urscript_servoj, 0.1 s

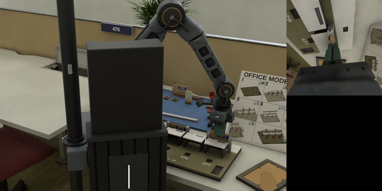R joints 100 31 118 0 31 30, -11 -388 97, 0 0 -100, 76 -65 0, 2. Torso joints 489. Base. Camera -1267 136 812, 91 -16 -39, -17 -99 0
servoj([1.7512, 0.5336, 2.0638, -0.0008, 0.5490, 0.5259])
rq_move(250)
set_torso([0.489])
set_base([0.000, 0.000, 0.0000])

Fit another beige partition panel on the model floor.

servoj([1.7513, 0.5469, 2.0632, -0.0008, 0.5349, 0.5259])
rq_move(255)
set_base([0.000, 0.000, 0.0001])
